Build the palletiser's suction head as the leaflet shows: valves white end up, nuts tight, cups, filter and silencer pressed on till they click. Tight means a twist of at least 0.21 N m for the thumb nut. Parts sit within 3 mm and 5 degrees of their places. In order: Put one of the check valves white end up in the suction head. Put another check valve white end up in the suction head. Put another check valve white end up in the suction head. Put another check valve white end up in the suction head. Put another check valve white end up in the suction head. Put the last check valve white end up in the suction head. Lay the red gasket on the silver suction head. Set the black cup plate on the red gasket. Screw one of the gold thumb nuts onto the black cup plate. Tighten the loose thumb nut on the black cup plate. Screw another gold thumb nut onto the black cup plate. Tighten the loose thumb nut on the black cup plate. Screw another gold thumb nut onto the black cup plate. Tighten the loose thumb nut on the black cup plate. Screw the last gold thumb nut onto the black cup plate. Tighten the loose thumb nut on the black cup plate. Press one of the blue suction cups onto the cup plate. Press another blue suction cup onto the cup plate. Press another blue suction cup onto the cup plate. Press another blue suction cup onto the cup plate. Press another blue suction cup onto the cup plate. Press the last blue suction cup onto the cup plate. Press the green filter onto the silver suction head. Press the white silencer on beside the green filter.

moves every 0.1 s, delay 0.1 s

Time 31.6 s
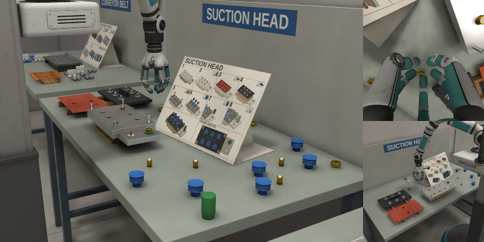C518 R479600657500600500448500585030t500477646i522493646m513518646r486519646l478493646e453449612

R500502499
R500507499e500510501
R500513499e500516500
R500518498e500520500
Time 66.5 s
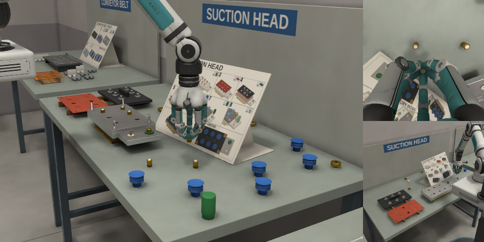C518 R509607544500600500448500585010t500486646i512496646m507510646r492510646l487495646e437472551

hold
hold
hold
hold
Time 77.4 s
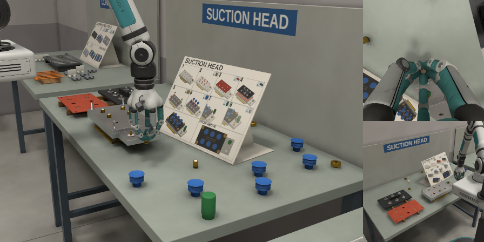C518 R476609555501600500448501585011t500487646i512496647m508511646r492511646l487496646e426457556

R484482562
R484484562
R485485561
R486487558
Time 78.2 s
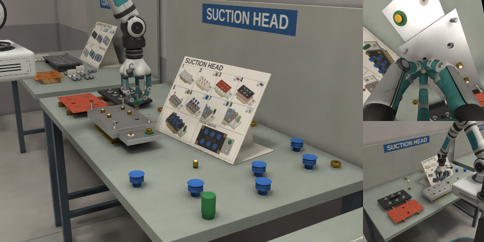C518 R464598605501600499448501585011t500487646i512496647m508511646r492511646l487496646e413450581

hold
hold
hold
hold
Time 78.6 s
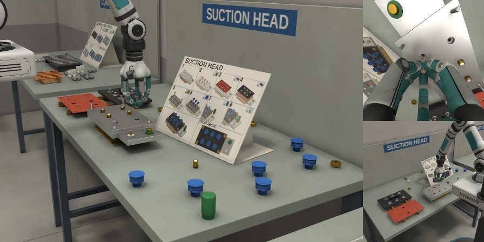C518 R464600607500600500448500585011t500487646i512496647m508511646r492511646l487496646e414451583

hold
R500499498
hold
R500499498
hold
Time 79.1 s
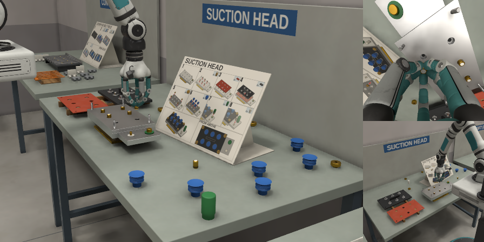C518 R464600607500600500448500585011t500487646i512496647m508511646r492511646l487496646e414451583

hold
R500508499
R500517499
R500520499
R500518499
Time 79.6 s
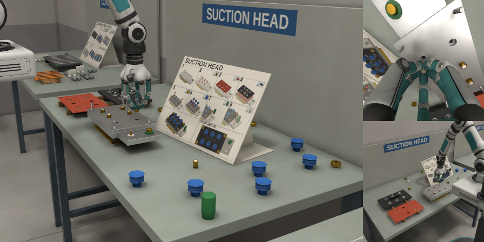C518 R464605607500600500448500585011t500487646i512496647m508511646r492511646l487496646e418455584

R499513499
R499508499
R499507499
R500506499
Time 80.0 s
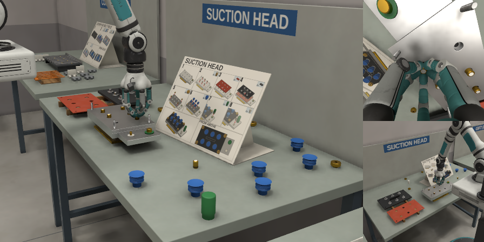C518 R464610607500600500448500585011t500487646i512496647m508511646r492511646l487496646e420458585

R500503499
hold
hold
Rt500508496i489505493m494490494r507491494l511504493
Rt500503499i496502498m498497498r502497498l504501498
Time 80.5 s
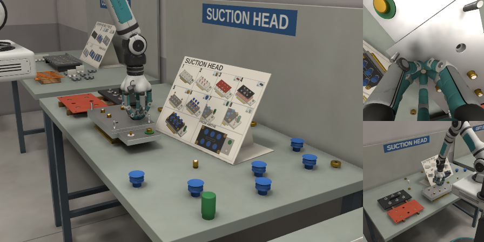C518 R464612607500600500448500585011t500487646i512496647m508511646r492511646l487496646e421459586

R499498499t500499500i500499500m500501500r500501500l499500500
Ri501500500
Rt500499500m500500499r500500499
Ri501500499m500500499r500500499l499500499
Rt500497499i503499499m502502499r498502499l497499499
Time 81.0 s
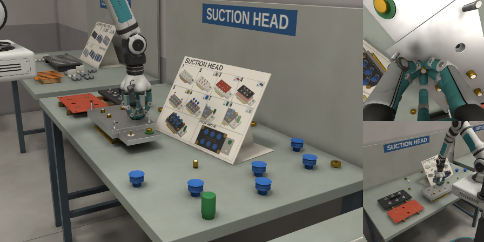C518 R464612607500600500448500585014t500485647i514496647m509512647r491513647l485495647e421459586

Rt500492500i507497500m504506500r496506500l493498500
Rt500493500l494498500
R500498499t500498501i502499501m501502501r499501501l499499501
R500488499t500498500i503499500m502502500r499502500l498499500
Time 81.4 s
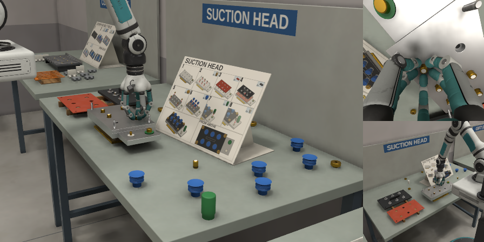C518 R464612607500600500448500585026t500479646i519494647m512517646r488517646l480494646e421459586

R501477497m501501500r499501500l498499500
R508472487
R518474474i501500500
R528484461
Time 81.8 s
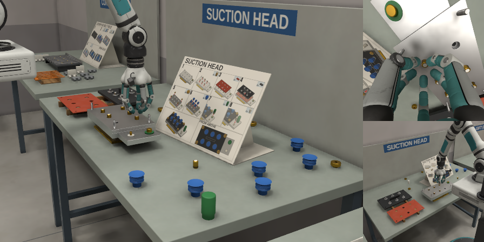C518 R466604605500600500448500585029t500477646i522493647m513518646r487518646l478493646e417454582

R535496451
R538505447
R539509447
R538512447
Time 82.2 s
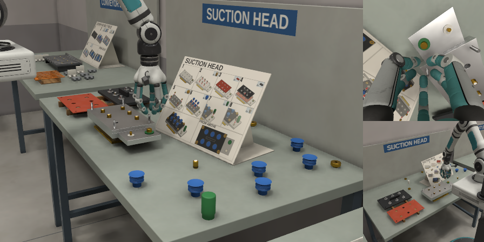C518 R480601585500600500448500585030t500477646i522493647m513518646r487518646l478493646e422455571

R537514447
R537515448
R537514449
R537514450
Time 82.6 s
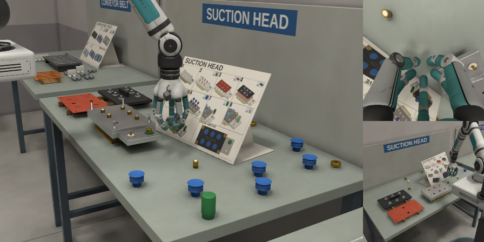C518 R497607561500600501448499585030t500477646i522493647m513518646r487518646l478493646e433465559

R535513453
R527510463
R518507474
R508503487
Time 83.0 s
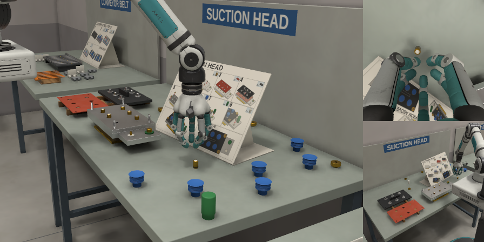C518 R512613541499600501448499585030t500477646i522493647m513518646r487518646l478493646e440477549

hold
hold
hold
hold
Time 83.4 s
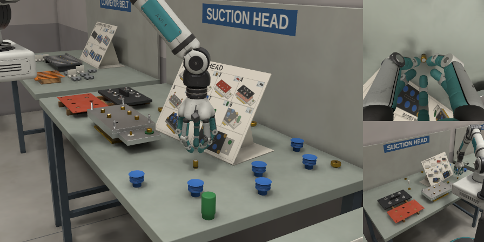C518 R514614538500600500448500585030t500477646i522493647m513518646r487518646l478493646e442480547

R499499501
R499498502
hold
hold
